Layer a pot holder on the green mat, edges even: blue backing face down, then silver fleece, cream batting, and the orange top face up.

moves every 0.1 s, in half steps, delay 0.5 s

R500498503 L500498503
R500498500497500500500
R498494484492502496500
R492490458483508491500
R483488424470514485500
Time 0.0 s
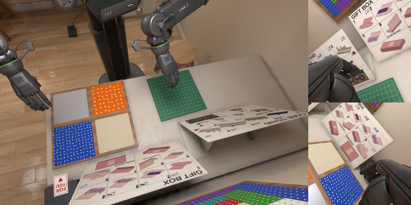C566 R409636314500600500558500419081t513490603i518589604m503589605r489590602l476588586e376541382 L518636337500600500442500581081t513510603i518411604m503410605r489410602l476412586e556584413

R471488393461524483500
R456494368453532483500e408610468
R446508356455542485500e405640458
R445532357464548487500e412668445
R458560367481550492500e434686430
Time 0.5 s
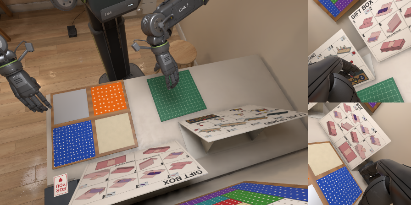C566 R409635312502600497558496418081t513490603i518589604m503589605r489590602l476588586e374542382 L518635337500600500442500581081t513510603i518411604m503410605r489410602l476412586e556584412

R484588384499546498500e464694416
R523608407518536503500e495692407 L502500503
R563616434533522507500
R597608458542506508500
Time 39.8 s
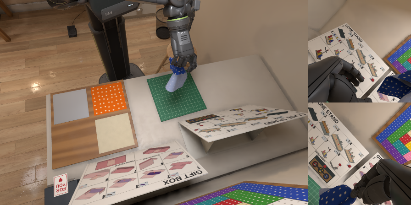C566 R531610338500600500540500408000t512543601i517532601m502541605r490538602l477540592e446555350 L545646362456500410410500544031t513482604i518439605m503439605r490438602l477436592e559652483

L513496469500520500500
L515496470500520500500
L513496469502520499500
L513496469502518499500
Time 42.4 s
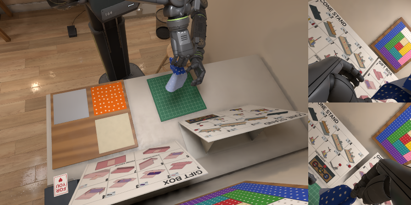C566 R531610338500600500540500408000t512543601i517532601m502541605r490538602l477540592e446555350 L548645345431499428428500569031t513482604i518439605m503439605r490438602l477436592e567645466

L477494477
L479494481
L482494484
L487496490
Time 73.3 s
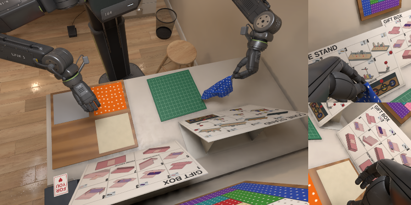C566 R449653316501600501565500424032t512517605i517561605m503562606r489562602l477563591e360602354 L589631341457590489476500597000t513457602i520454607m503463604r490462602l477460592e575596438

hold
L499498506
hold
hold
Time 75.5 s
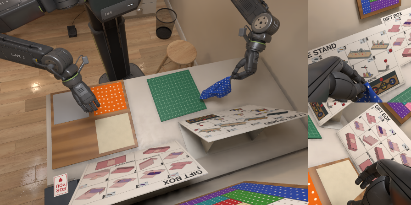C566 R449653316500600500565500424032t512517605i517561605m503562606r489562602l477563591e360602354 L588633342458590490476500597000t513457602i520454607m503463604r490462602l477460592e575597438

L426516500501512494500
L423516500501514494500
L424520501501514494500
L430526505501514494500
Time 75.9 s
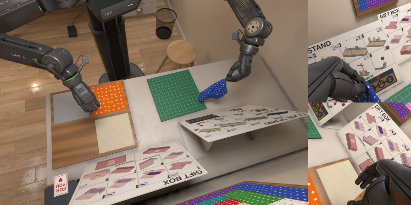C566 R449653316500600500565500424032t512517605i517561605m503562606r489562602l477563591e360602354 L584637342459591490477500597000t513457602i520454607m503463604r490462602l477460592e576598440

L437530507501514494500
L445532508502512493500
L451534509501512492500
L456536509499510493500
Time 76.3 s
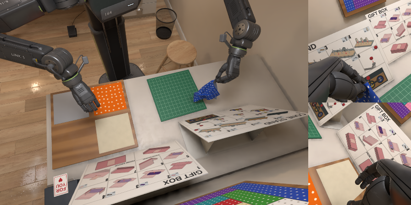C566 R449653316500600500565500424032t512517605i517561605m503562606r489562602l477563591e360602354 L574640341462592493483500599000t513457602i520454607m503463604r490462602l477460592e576597441

L461536508501510494500
L466532509501510494500e498506494
L471528508
L481518508500506497500
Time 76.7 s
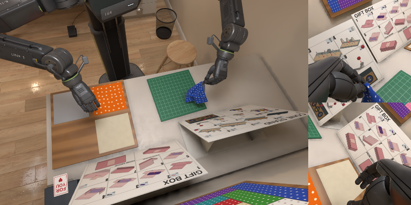C566 R449653316500600500565500424032t512517605i517561605m503562606r489562602l477563591e360602354 L564645342465594496490500599000t513457602i520454607m503463604r490462602l477460592e576598441

hold
L495504504
hold
hold
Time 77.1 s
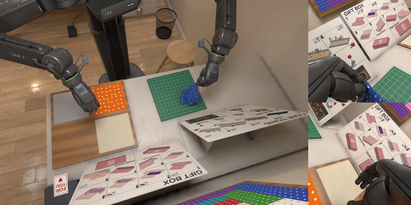C566 R449653316500600500565500424032t512517605i517561605m503562606r489562602l477563591e360602354 L558651343468595499495500600000t513457602i520454607m503463604r490462602l477460592e576599441

hold
L500498503
hold
hold
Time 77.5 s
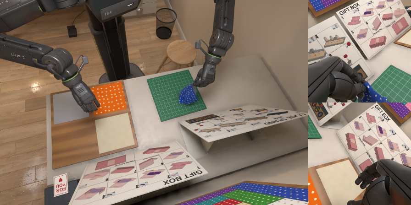C566 R449653316500600500565500424032t512517605i517561605m503562606r489562602l477563591e360601354 L556653344469595499497500600000t513457602i520454607m503463604r490462602l477460592e576599441

hold
hold
hold
hold
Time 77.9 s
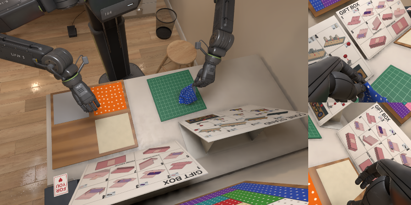C566 R449653316500600500565500424032t512517605i517561605m503562606r489562602l477563591e360601354 L556653343469595499497500600000t513457602i520454607m503463604r490462602l477460592e576599440

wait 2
L486500508499500498500
L471502515500500497500
L452508523499500496500
L436516528499502493500e500478503
L421524532499502493500
L411530536501502492500
L406542539501502492500
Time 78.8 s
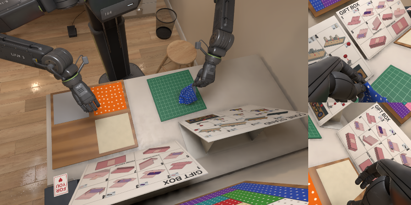C566 R449653316500600500565500424032t512517605i517561605m503562606r489562602l477563591e360601354 L556653344469595499497500600000t513457602i520454607m503463604r490462602l477460592e576599441

L403556542500504490500
L404572543500504490500
L407584541500504490500
L415590537500502490500
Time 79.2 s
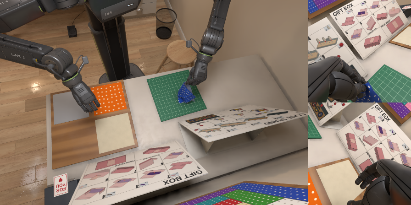C566 R449653316500600500565500424032t512517605i517561605m503562606r489562602l477563591e360602354 L547655347472596499497500600000t513457602i520454607m503463604r490462602l477460592e576596442

L423590531500502490500
L433584528498502491500e483566470
L442576523499502493500
L457564519
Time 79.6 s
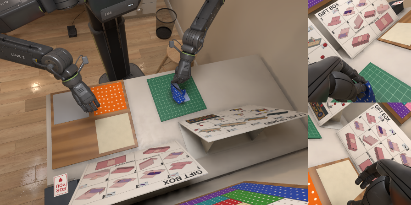C566 R449653316500600500565500424032t512517605i517561605m503562606r489562602l477563591e360602354 L533663353477597500498500600000t513457602i520453607m504464604r490462602l477460592e576596440

L467550516499500496500
L480532511
hold
hold
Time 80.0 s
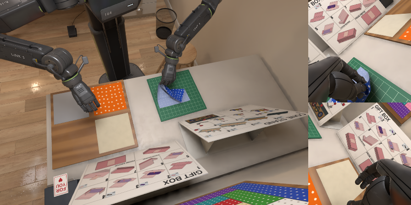C566 R449653316500600500565500424032t512517605i517561605m503562606r489562602l477563591e360602354 L521678358483598500499500600000t513457602i520453607m504464603r490462602l477460592e574607435

hold
hold
hold
hold
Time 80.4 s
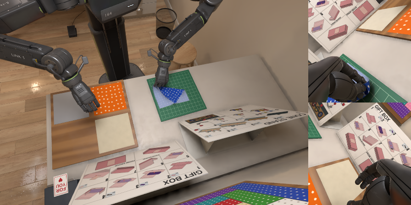C566 R449653316500600500565500424032t512517605i517561605m503562606r489562602l477563591e360603354 L515687360485599500500500600000t513457602i520453607m504464603r490462602l477460592e571614432

hold
L502500503
hold
hold
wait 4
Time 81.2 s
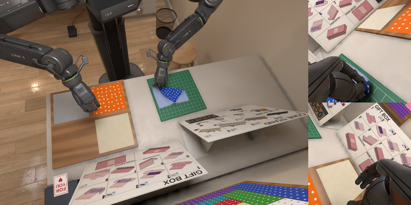C566 R449653316500600500565500424032t512517605i517561605m503562606r489562602l477563591e360603354 L514687360486599500500500600000t513457602i520453607m504464603r490462602l477460592e571615432

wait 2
R511498507500494500500t500497500i500503500m500503500r500503500l500503500
R523498510500488500500
R537498514500482500500e526478474
R545498515500478500500
R551500518500474500500
R553500519500470500500
R557500521499468498500
R562502520499466498500
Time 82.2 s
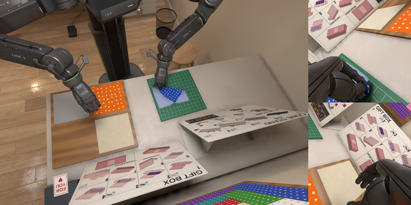C566 R450653316501600500567500426036t512515605i518563605m503564606r489564602l477566592e361602353 L514687360486599500500500600000t513457602i520453607m504464603r490462602l477460592e571615432

R566502519499466498500e553472460
R569504519500464500500
R573506518500464500500
R576508518500462500500
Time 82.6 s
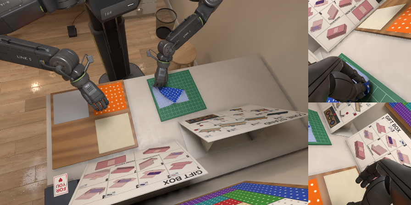C566 R457653319500600501576500435037t512515605i518564605m503565606r489564602l477566591e366599349 L514687360486599500500500600000t513457602i520453607m504464603r490462602l477460592e571615432

R577510520499462498500
R577512520499462498500
R577514523499464498500e581484466
R578514524499464498500
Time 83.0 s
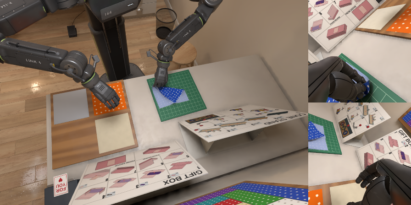C566 R467653321500600500587500450037t512515605i518564605m503565606r489564602l477566591e373595343 L514687360486599500500500600000t513457602i520453607m504464603r490462602l477460592e571615432

R578514524499464498500
R577512523499464498500
R577514520500466500500
R577516520500468500500
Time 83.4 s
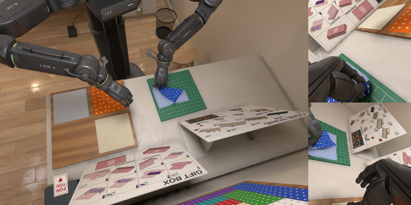C566 R479655323500600500595500469037t512514605i518564605m503565606r489564602l477566591e385592336 L514687360486599500500500600000t513457602i520453607m504464603r490462602l477460592e571615432

R577520520502470499500
R577524520500470497500
R579530519500470497500
R580536520499470498500e590534494
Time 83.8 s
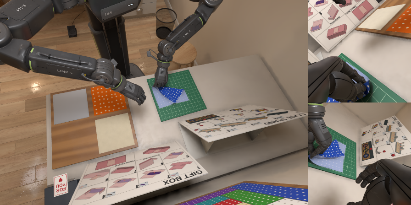C566 R491658327500600500599500489037t512514605i518564605m503565606r489564602l477566591e397590332 L514687360486599500500500600000t513457602i520453607m504464603r490462602l477460592e571615432

R582540519499472498500
R579544519499474498500
R568548518499478498500
R558550515499480498500 L498498501
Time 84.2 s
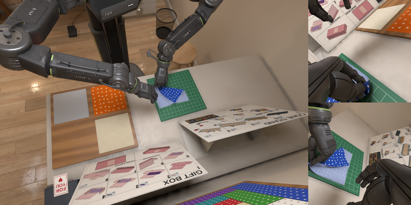C566 R503661329500600501600500506037t512514605i518564605m503565606r489564602l477566591e410592329 L514687360486599500500500600000t513457602i520453607m504464603r490462602l477460592e571615432

R542552510499486498500
R528550506499490498500
R514550504
R505548503
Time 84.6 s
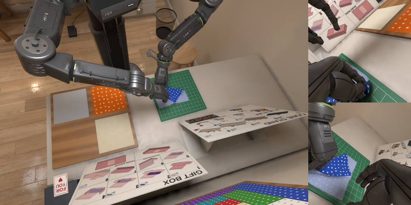C566 R516667332500600500598500521037t512514605i518564605m503565606r489564602l477566591e424598328 L515687360486599500500500600000t513457602i520453607m504464603r490462602l477460592e571615432

R500548503e515528506
R500546503
R498544501
R500538503
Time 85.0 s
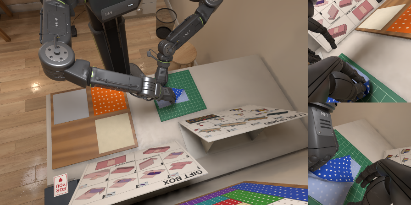C566 R524675333500600500595500530037t512514605i518564605m503565606r489564602l477566591e433606330 L515687360485599500500500600000t513457602i520453607m504464603r490462602l477460592e571615432

R500526503
R498514504
hold
hold
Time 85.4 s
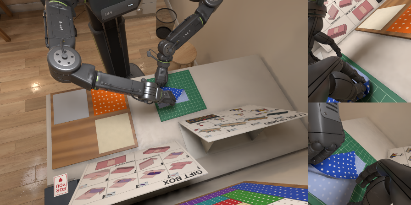C566 R525683333500600500595500531037t512514605i518564605m503565606r489564602l477566591e435610331 L514687360485599500500500600000t513457602i520453607m504464603r490462602l477460592e571615432

hold
R500502503
R500504503
R500508503
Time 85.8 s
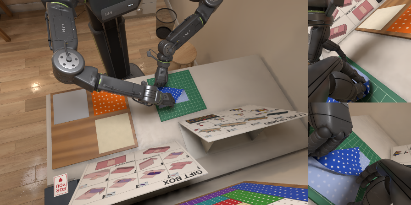C566 R525688334500600500595500531037t512514605i518564605m503565606r489564602l477566591e436614331 L514687360485599500500500600000t513457602i520453607m504464603r490462602l477460592e571615432

R498510504
R498512504502500499500
R499512506
R500510503
R500508503
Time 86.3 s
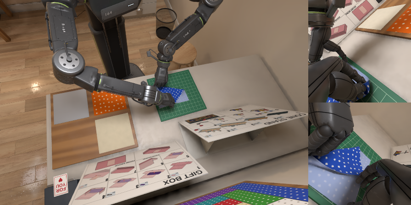C566 R525688334500600500595500531037t512514605i518564605m503565606r489564602l477566591e436614331 L514687360485599500500500600000t513457602i520453607m504464603r490462602l477460592e571615432

R498506504
hold
L498500501502502499500
Rm501500500
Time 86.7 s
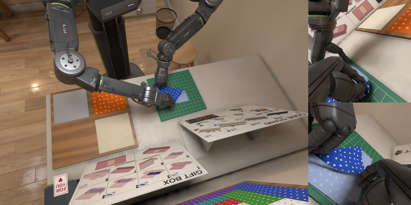C566 R525690334501600501595499531037t512514605i518564605m503565606r489564602l477566591e436616332 L514687360485599500500500600000t513457602i520453607m504464603r490462602l477460592e571615432

Rt501501500
L501498502500500500500
hold
hold
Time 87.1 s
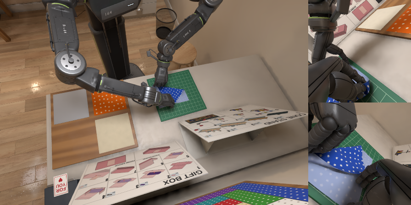C566 R525691334501600501595499531038t512514605i518564605m503564605r489564602l477566591e437616332 L514687360485599500500500600000t513457602i520453607m504464603r490462602l477460592e571615432

L498500501
L498500501
Rt501505500i500496500m500495500r500496500l500495500
Ri500495500r500495500l500494500
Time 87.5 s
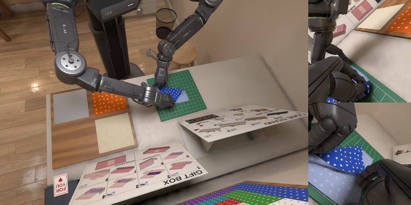C566 R525691334501600501595499531038t512514605i518564605m504564605r489564602l477566591e437616332 L514687360486599500500500600000t513457602i520453607m504464603r490462602l477460592e571615432

Ri500495500m500495500r500495500l500494500
Rt501506500i500495500m500494500r500495500l500495500
Ri500495500m500495500r500495500l500495500
Rt501506500i500495500m500494500r500495500l500495500
Rt501508500i500495500m500494500r500495500l500495500
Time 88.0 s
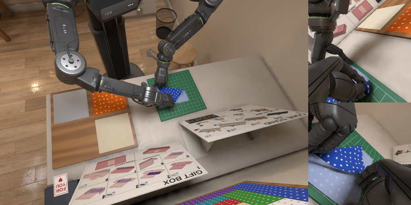C566 R525691334501600501595499531036t512514605i517562605m504563605r489563602l477564592e437616332 L514687360486599500500500600000t513457602i520453607m504464603r490462602l477460592e571615432

Rt501503499i500495500m500494499r500495500l500495500
Ri500495500m500494499r500495500l500495500
Ri500495500m500494499r500495500l500495500
Ri500494500m500495500r500495500l500495500
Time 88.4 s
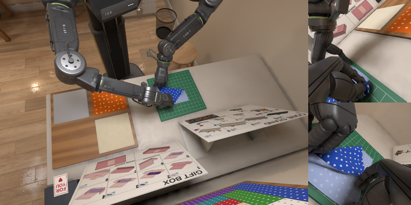C566 R525691334501600500595499531030t512515605i517556605m504558606r489556602l477557592e437616332 L514687361486599500500500600000t513457602i520453607m504464603r490462602l477460592e571615432

Ri500494500m500496500r500495500l500495500
Ri500497499m500496500r500495500l500495500
Ri500499499m500495500r500494500l501495500
Rr500494500l501495500
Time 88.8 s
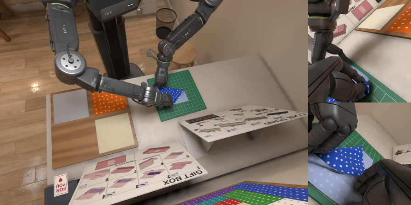C566 R525691334501600501595499531024t512515605i517551606m504551605r489550602l477551592e437616332 L514687360486599500500500600000t513457602i520453607m504464603r490462602l477460592e571615432

Rm500495500
Rm500495500
Rm500495500
Rt501517497i500492497m500496498
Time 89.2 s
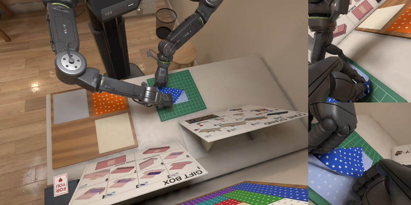C566 R526691334501600501595498531017t513517604i518548606m504546605r489544602l476544592e437616332 L515687361486599500500500600000t513457602i520453607m504464603r490462602l477460592e571615432

R493506501500500500500t503535487i499483492m501491494
Rt506545475i498476487m501487491
Rt505533479
Rm500488494
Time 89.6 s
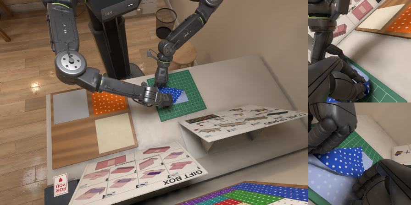C566 R526690335502600501595498531014t513518604i518547605m503542606r489539602l477540592e437616332 L515687361486599500500500600000t513457602i520453607m504464603r490462602l477460592e571615432

Rt505526482i498480489m501491496
R498500501t506526482i498479489m501491496
Rt506527481i497479488
Rt506528480i497479487
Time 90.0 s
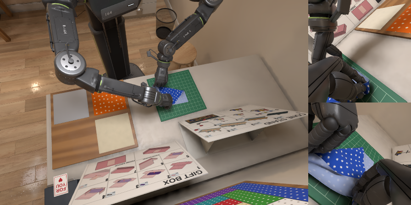C566 R525691334502600501595498531000t514539599i517540603m505537603r489539602l477540592e436616332 L514687360486599500500500600000t513457602i520453607m504464603r490462602l477460592e571615432

Ri497479487m501492495
Rt507526481m501492494
Ri497483488
hold
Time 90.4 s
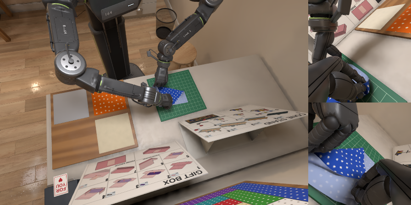C566 R525691334502600501595498531000t512540599i517537603m504533603r489539602l477540592e436616332 L515687361486599500500500600000t513457602i520453607m504464603r490462602l477460592e571615432

hold
Rt506523483
Rm501492495
hold
Rt506520485
R498494501 L498496501500502500500
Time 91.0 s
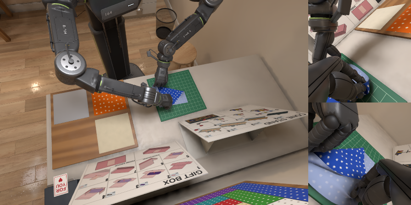C566 R525691334502600501595498531000t512546597i517532601m504534602r489539602l477540592e436617332 L515687360486599500500500600000t513457602i520453607m504464603r490462602l477460592e571615432

R498490501498500501500 L500494503500504500500
R500484500 L500490503500506500500
R501480502 L501488504500508500500
R501476502 L501486504500508500500
R501472502 L504482505499510498500
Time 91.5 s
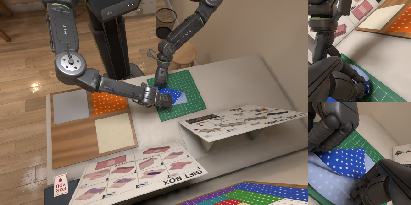C566 R525691334502600501595498531000t512548596i517532601m504531601r489539602l477540592e436617332 L514687360486599500500500600000t513457602i520453607m504464603r490462602l477460592e571615432

R502470499 L505478503500510500500
R503466500501500502500i498487491m500499497r500503500l500504500e506478498 L505474503500510500500
R506462501 L510472503500512500500
R510458503 L511468504500512500500
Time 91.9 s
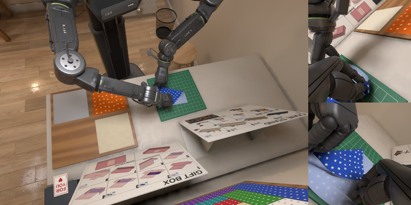C566 R526689334501600500595499531000t512549596i517532601m504531601r489539602l477540592e436615332 L515686361485599501503500600000t513457602i520453607m504464603r490462602l477460592e571613432

R512458503m500498499 L514466504500512500500
R514460502 L511466504500512500500
R511464501t506517487 L510470503500510500500
R507472499 L505478503
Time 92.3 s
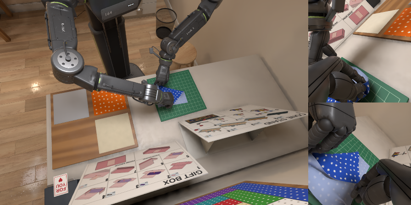C566 R526685334501600500595499531000t512550596i517532601m504532600r489540602l477542592e436613331 L516683361486599501509500600000t513457602i520453607m504464603r490462602l477460592e572610433

L502488503500504500500
R501492502m500498498
Rt506517486
L498498501
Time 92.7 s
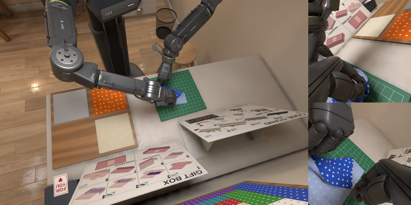C566 R528679334500600501595500531000t512550595i517532601m504532600r489542602l477544592e437609331 L518678361486599502515500599000t514457602i520453607m504464603r490462602l477460592e573604434

hold
Rt506517487
hold
hold
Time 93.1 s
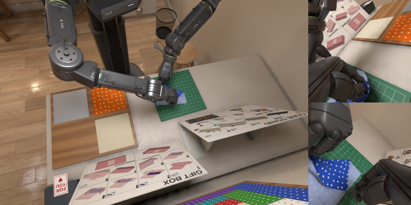C566 R529676333500600501595500531000t512550595i517533601m504532600r489542602l477544592e438608331 L518676362486599502517500598000t514457602i520453607m504464603r490462602l477460592e574602435

L497500502
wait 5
R496498501m500498499 L497494500
R494500499t504508495i499494496m500504502r500505500l499504501 L499490498
R492500499t501487505i501511503m499516505r500513501l498511501 L499484496
R489500499t500469509i501526504m499526506r500516500l500514500 L499480496
R486500498t500467509i501523504m499524506r501516500l501514499 L498476494501500502500
R486500498i501521504r501509499l501510499 L498474494
R484502500t500468509i501523506m499521508r500505500 L498472494500500503500
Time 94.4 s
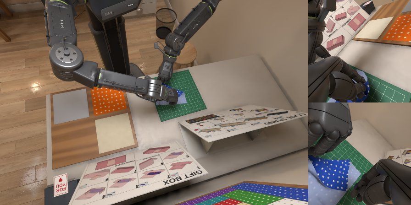C566 R529676334500600501595500531000t512551595i517533601m504533600r489542602l477544592e438608331 L518676361486599502517500598000t514457602i520453607m504464603r490462602l477460592e574602435

R484502500l500503500 L498472494500500503500
R484502500r500501500 L499470493
R486502498i502524507m499519508 L499472493e495474494
R487502500 L499472493501500502500
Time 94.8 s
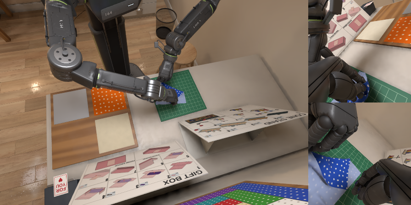C566 R528676333500600501595500531000t512549596i517537599m504537597r489557603l477558592e436608331 L518673361486599503517500598000t514457602i520453607m504464603r490462602l477460592e574600435

R489502499 L498474494
R490500500i502524507 L499478496500500503500
R491500502 L499482496
Rm499517508 L499488498
